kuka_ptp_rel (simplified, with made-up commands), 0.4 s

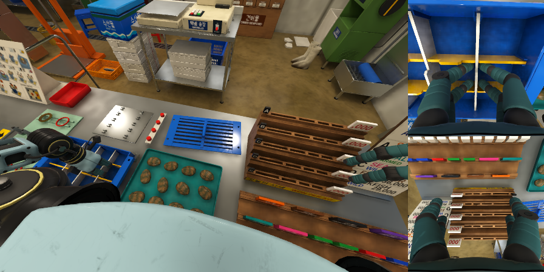R joints 109 90 -71 135 119 -115 -38, 283 -312 313, 0 0 -100, 0 100 0, 112, tips 19 -66 131, 19 66 131, -19 66 131, -19 -66 131. L joints 62 126 -100 134 -102 54 -80, 197 461 34, 0 0 -100, 1 -100 0, 9, tips 19 13 130, 19 -12 131, -19 -12 131, -19 12 131. Torso joints 685. Base. Camera 124 18 572, 52 14 -84, 25 -97 0

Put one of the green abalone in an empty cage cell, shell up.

R: PTP_REL {A1 0.01, A2 0.06, A3 0.00, A4 0.04, A5 0.01, A6 0.01, A7 -0.02}
L: PTP_REL {A1 0.46, A2 3.91, A3 4.68, A4 2.33, A5 4.42, A6 3.83, A7 -2.61}
L: GRIP(11.5)
L: SET_thumb({thumb_x 0.0, thumb_y 0.9, thumb_z 1.0})
